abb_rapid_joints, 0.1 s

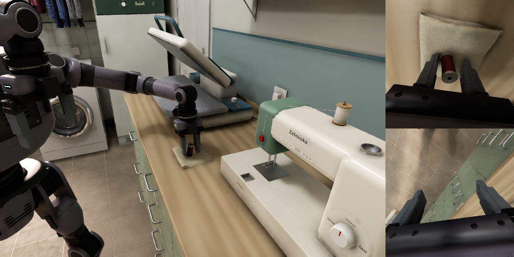R joints 113 9 -82 96 -66 98 -90, 342 6 282, 0 0 -100, 0 100 0, 94. L joints 46 61 -47 88 74 -84 -25, 476 405 28, 12 -11 -99, 70 71 0, 42. Torso joints 404. Camera 794 -276 511, -37 81 -46, 91 41 -1
T_ROB_R: MoveAbsJ [112.8,9.0,-82.5,95.7,-66.3,98.1,-90.0], vmax, fine, tool0;
T_ROB_R: g_MoveTo 94.0;
T_ROB_L: MoveAbsJ [46.4,61.0,-46.7,88.2,74.3,-84.3,-25.5], vmax, fine, tool0;
T_ROB_L: g_MoveTo 42.1;
Set_torso [404.4];

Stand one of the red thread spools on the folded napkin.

T_ROB_L: g_MoveTo 55.0;
